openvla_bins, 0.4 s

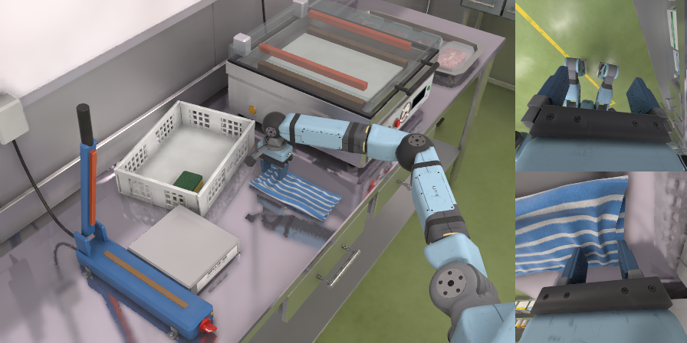R 51 -3 1812, 0 76 66, -80 -39 45, 50. L -39 491 1015, -1 75 66, -15 -66 74, 94. Camera 2071, 1 -75 -66

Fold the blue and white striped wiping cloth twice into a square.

133 133 129 128 128 128 135 128 128 128 128 128 128 255
